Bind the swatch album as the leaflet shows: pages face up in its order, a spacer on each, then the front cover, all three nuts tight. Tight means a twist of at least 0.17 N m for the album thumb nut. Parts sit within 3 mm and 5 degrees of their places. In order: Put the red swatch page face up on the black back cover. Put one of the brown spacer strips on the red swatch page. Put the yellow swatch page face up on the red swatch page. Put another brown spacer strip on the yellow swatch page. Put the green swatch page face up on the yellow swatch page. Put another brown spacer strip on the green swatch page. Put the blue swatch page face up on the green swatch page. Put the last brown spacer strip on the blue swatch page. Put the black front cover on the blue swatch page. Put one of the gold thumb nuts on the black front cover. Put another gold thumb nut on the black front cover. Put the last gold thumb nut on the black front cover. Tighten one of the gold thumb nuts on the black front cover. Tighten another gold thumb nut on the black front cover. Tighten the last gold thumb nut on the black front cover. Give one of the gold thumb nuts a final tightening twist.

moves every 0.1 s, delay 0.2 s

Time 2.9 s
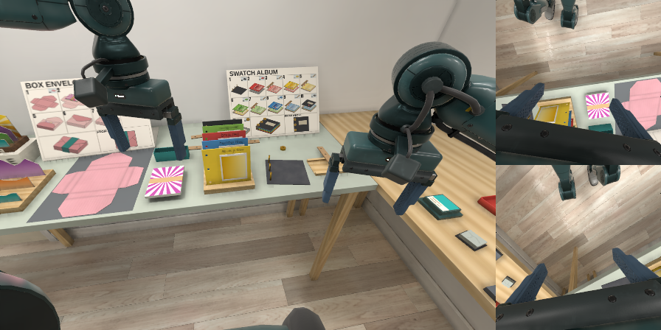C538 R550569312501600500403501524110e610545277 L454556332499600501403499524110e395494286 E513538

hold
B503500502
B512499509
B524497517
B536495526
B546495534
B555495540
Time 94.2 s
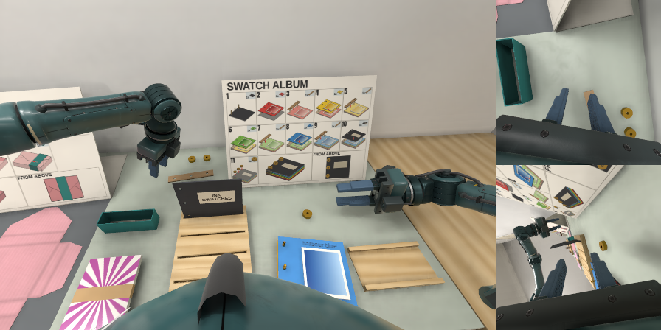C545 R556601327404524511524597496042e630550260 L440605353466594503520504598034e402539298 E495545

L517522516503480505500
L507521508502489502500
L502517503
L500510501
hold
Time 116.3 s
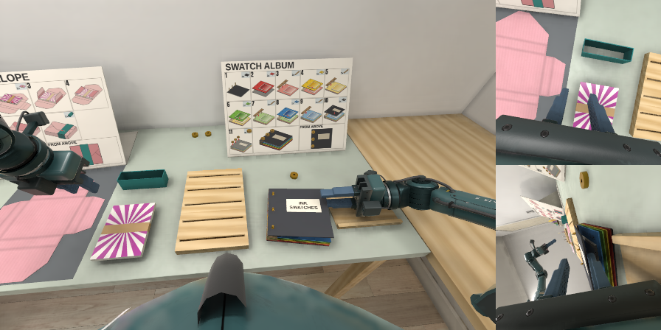C545 R549607328403521510521598498036e627557263 L410591325498595530600501503034e366532247 E495545

R493498514518476482500
R485504519522470478500e480506543
R484506521523468477500
R485506522523468476500
R485506524523468476500
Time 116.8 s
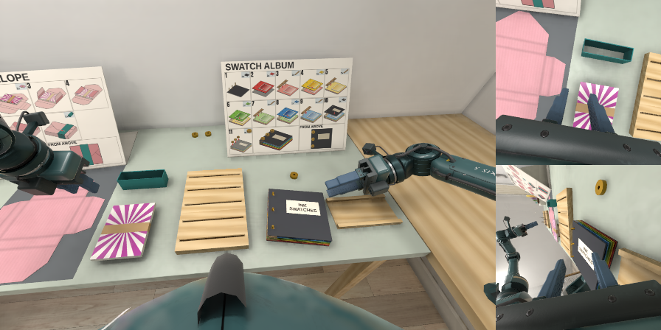C545 R551603333411544488539587529044e624556273 L410591325498595530600501503034e366532247 E495545

R486505525524469476500
R487506525524469476500
R488505526524469476500
R487504528524468476500
R487504528523469477500
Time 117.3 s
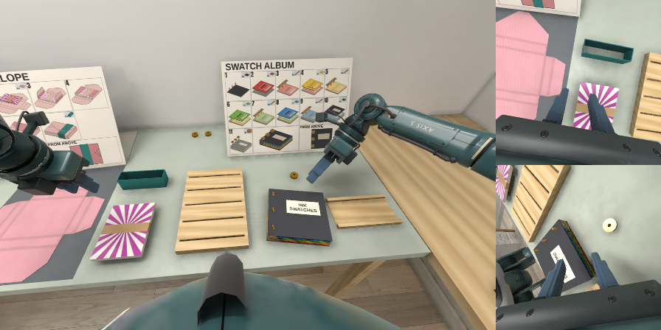C545 R543606347456586475533541585044e605553299 L410591325498595530600501503034e366532248 E495545

R488506526521472479500
R491512519516479484500
R495517512509488490500
R498518506504495496500
R500514502
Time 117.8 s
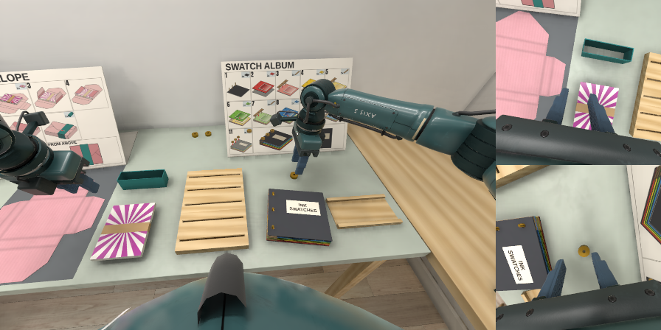C545 R537609359498600497495503600044e591549309 L410591325498595530600501503034e366532248 E495545

R500509499
hold
hold
hold
R501503501
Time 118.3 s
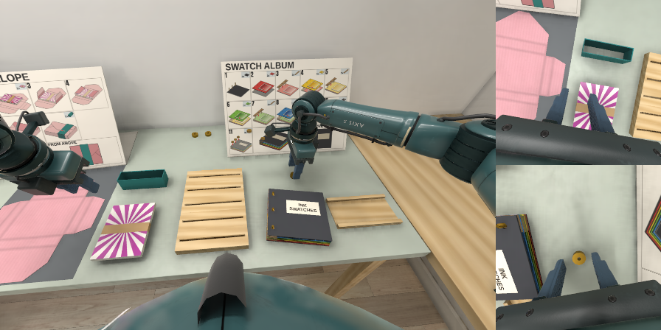C545 R537614360500600499493501600044e590551309 L410591325498595530600501503034e366532248 E495545

R502507501500500500494
R502510501
R502511500
R501509500
R500507500
hold
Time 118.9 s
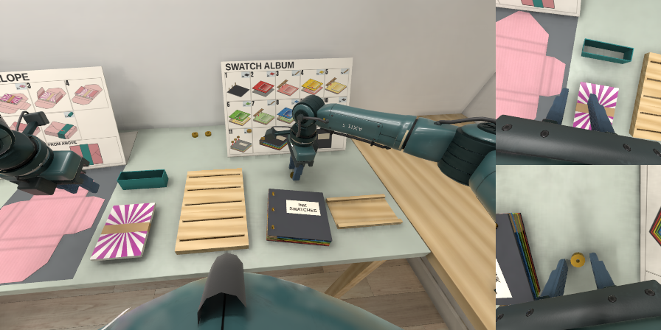C545 R537618361500600499493501600038e590552308 L410591325498595530600501503034e366532247 E495545

hold
R500500500500500500462
hold
hold
hold
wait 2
